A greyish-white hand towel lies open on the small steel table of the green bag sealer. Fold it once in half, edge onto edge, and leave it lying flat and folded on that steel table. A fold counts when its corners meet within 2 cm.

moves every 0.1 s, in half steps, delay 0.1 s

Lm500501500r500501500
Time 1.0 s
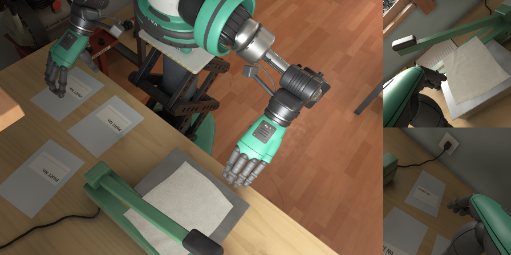C556 R438658393500600501436501423096t515488623i521606624m504606625r487607622l472604602e391621469 L542655338501600501565499576096t515512623i521394624m504394625r487393622l472396602e600662403

R520500498499496501500t500506501i500494501m500494500r500494500l500496502 L500500500499500501500t500494501i500506501m500506500r500506500l500504502
R548504493496488501500t500511501i500489501m500488500r500488500l500491504 L503504500496502504500t500489501i500511501m500512500r500512500l500509504
R574506488493482501500t500508501i500491501m500488500r500488500 L506508497494502505500t500489501i500512501m500512500r500512500
R588510486491480503500t500506500i500495500m500495500r500495500l500496502 L506510495493502507500t500488500i500511500m500512500r500512500
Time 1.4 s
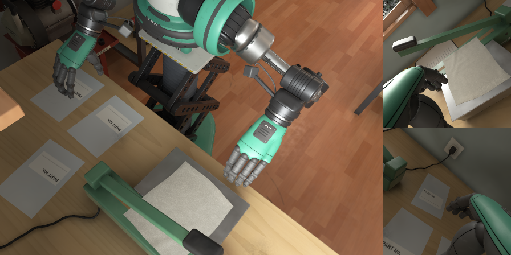C556 R445658392499600499441498419086t515496624i521597626m504598625r487598622l472598605e392621466 L542656338499600499565502576086t515504624i521403626m504402625r488402622l472402605e600663404

R595512482490478504500t500501500i500500499r500497500l500497502 L506514495493504507500t500493501i500503500m500501500r500506500l501505503
R596514479490478504500t500512501i500494501m500498500e544492448 L504516493493504507500t501478500i500510501m500505500r500504500l501505503
R593516473491476503500t500503500i500498500 L503518492491502508500t500498500i500502500m500503500
R592518469491476503500t500509501i500495501m500497500 L503522492491502508500t500488499i500507500m500505500
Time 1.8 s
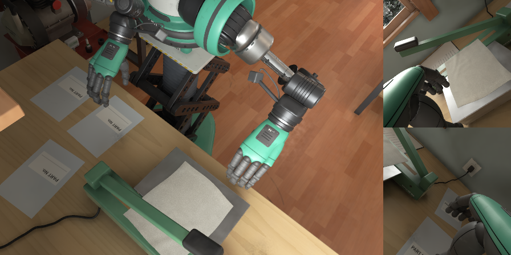C556 R465661388497600491455491411075t515503625i521592626m504594625r488593622l472594607e401620455 L543659336493600493567510574062t516488625i521413626m504409625r488410622l473408608e599668408

R590522465489476502500t501517499i500490500m500495500 L503524492493504507500t499508499i500498499m500501500r500501500
R586524460489474502500t500497500i500501500m500499500 L503526492493504507500
R582524453489474502500t500492499m500501500e549510462 L502528490491504508500
R578524449489474502500e552508465 L500528492490504507500t500504500
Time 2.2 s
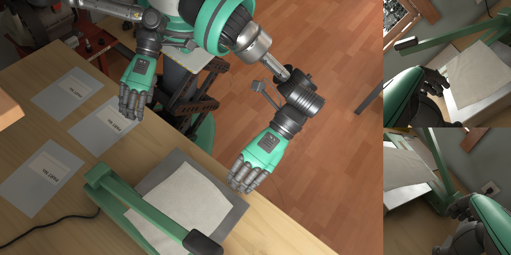C556 R485666379497599484473484405064t515510625i521588626m504591625r488593622l472594608e412622445 L543665334487598488568518571065t515492624i521413625m504412625r488411622l473411609e598674413

R574526444489476502500e552514468 L500530489490502507500
R571530442491480503500e558516468 L499534487493502507500
R567534440493482501500e558526471 L498536486494502505500
R561536440493484501500e555550474 L498538486494502505500
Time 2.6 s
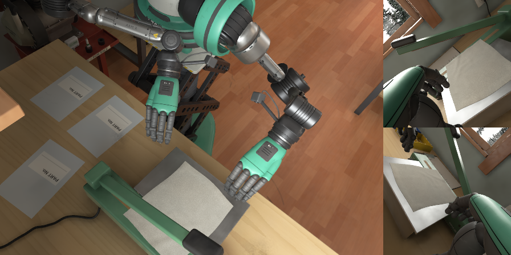C556 R501672367498597477490477403075t515502624i521592626m504592625r488593622l472594608e424624437 L543672331482597482568526568067t515494624i521412625m504412625r488411622l473411609e595679418

R551532444492486500500e549560479 L498536486494502505500
R540530452493488501500e542558486 L496532487496502504500
R524518467494492500500 L496520493
R508508485
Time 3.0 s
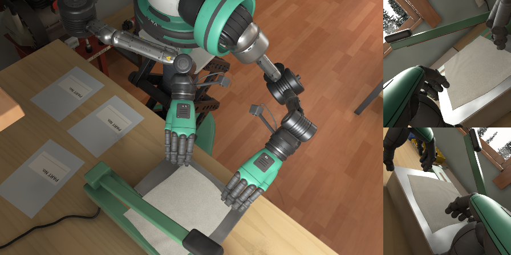C556 R513679355499596473500473404076t515501624i521592626m504592625r488593622l472594608e435635432 L542679328478595479569530566067t515495624i521412625m504412625r488411622l473411609e593682421

L500500500
hold
R499498501500500500500
hold
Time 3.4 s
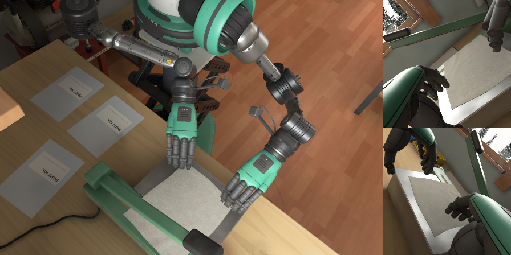C556 R513679354500596472500472404076t515501624i521592626m504592625r488593622l472594608e436637432 L542679328478595479568531566067t515495624i521412625m504412625r488411622l473411609e593683421

R500502500t500499500l500501500 L499504501
R501516499 L496516501
R501530499 L494530500
R500534500 L494534497
R500530500 L496532498
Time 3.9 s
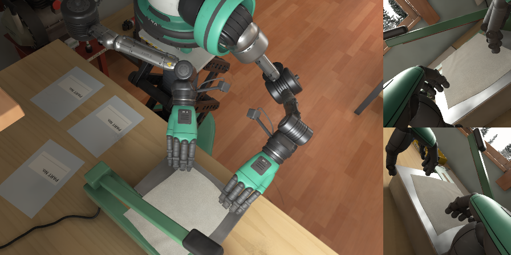C556 R513683354500596472500472404076t515501624i521592626m504592625r488593622l472593608e437638432 L541683328478595479569531566067t515495624i521412625m504412625r488411622l473411609e592684423

R501528499 L494528500
R501524499 L497524500
R500516500 L499516499
R499508501 L500512500
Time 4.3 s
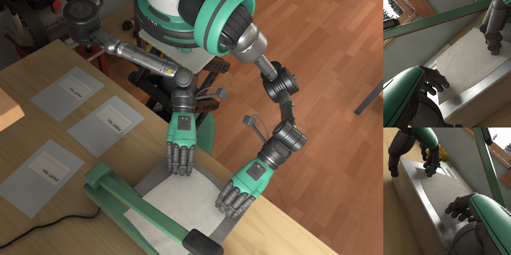C556 R513689354500596472500472404077t515501624i521592626m504593625r488593622l472593608e438642432 L540689327478595478569531566068t515495624i521412625m504411625r488411622l473411609e591685425

R500508500503500500500
L499508499m500502501
hold
Ri500499500m500497501 Lm500503501
